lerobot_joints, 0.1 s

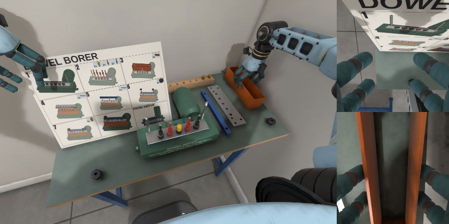R joints 105 63 -118 62 -77 81 -88, 519 -513 854, 0 0 -100, -9 -100 0, 51, tips 19 -34 131, 19 33 131, -19 33 131, -19 -34 131. L joints 116 44 -94 82 -73 106 -50, 510 239 1055, 0 0 -100, 0 -100 0, 45, tips 19 30 131, 19 -30 131, -19 -30 131, -19 30 131. Torso joints 602. Base. Head -17 52. Camera 126 -23 1295, 59 -18 -79, -29 -96 0
{"right_j1.pos": 105.4, "right_j2.pos": 62.6, "right_j3.pos": -117.7, "right_j4.pos": 62.1, "right_j5.pos": -77.3, "right_j6.pos": 80.9, "right_j7.pos": -88.3, "right_grip.pos": 45, "right_thumb_x.pos": 18.6, "right_thumb_y.pos": -33.8, "right_thumb_z.pos": 130.6, "right_index_x.pos": 18.6, "right_index_y.pos": 33.0, "right_index_z.pos": 130.9, "right_middle_x.pos": -18.6, "right_middle_y.pos": 33.1, "right_middle_z.pos": 131.0, "right_ring_x.pos": -18.6, "right_ring_y.pos": -33.7, "right_ring_z.pos": 131.1, "left_j1.pos": 115.7, "left_j2.pos": 43.6, "left_j3.pos": -93.8, "left_j4.pos": 81.8, "left_j5.pos": -73.3, "left_j6.pos": 106.3, "left_j7.pos": -50.0, "left_grip.pos": 40, "left_thumb_x.pos": 18.6, "left_thumb_y.pos": 30.5, "left_thumb_z.pos": 131.1, "left_index_x.pos": 18.6, "left_index_y.pos": -30.5, "left_index_z.pos": 131.3, "left_middle_x.pos": -18.6, "left_middle_y.pos": -30.5, "left_middle_z.pos": 131.3, "left_ring_x.pos": -18.6, "left_ring_y.pos": 30.2, "left_ring_z.pos": 131.1, "t1.pos": 602.3, "forward.pos": 0.0, "left.pos": 0.0, "turn_left.pos": 0.0, "pan.pos": -16.9, "tilt.pos": 51.9}

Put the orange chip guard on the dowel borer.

{"right_j1.pos": 108.3, "right_j2.pos": 62.5, "right_j3.pos": -118.6, "right_j4.pos": 62.0, "right_j5.pos": -76.9, "right_j6.pos": 83.1, "right_j7.pos": -89.5, "right_grip.pos": 32, "right_thumb_x.pos": 18.6, "right_thumb_y.pos": -18.9, "right_thumb_z.pos": 127.3, "right_index_x.pos": 18.6, "right_index_y.pos": 8.3, "right_index_z.pos": 124.4, "right_middle_x.pos": -18.6, "right_middle_y.pos": 8.4, "right_middle_z.pos": 124.5, "right_ring_x.pos": -18.6, "right_ring_y.pos": -8.4, "right_ring_z.pos": 124.3, "left_j1.pos": 115.8, "left_j2.pos": 43.7, "left_j3.pos": -93.8, "left_j4.pos": 81.8, "left_j5.pos": -73.2, "left_j6.pos": 106.3, "left_j7.pos": -50.0, "left_grip.pos": 40, "left_thumb_x.pos": 18.6, "left_thumb_y.pos": 30.4, "left_thumb_z.pos": 130.3, "left_index_x.pos": 18.6, "left_index_y.pos": -30.8, "left_index_z.pos": 131.4, "left_middle_x.pos": -18.6, "left_middle_y.pos": -30.8, "left_middle_z.pos": 131.4, "left_ring_x.pos": -18.6, "left_ring_y.pos": 30.9, "left_ring_z.pos": 131.4, "t1.pos": 602.1, "forward.pos": 0.0, "left.pos": 0.0, "turn_left.pos": 0.0, "pan.pos": -16.8, "tilt.pos": 52.0}
